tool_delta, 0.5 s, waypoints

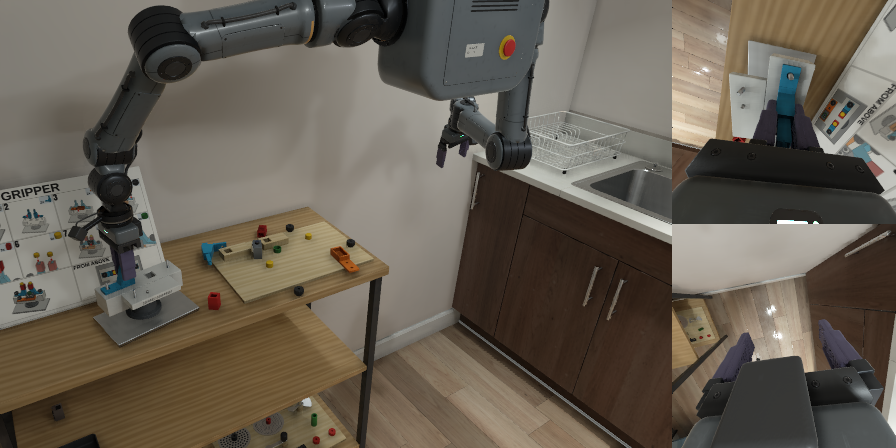R 423 611 1676, 3 95 31, 82 -21 54, 94. L -439 646 964, 0 100 0, -71 0 70, 23. Base. Camera 775, 2 47 88, 100 -4 0

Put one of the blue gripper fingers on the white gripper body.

R500500500 L500500501500500500518 B500500500
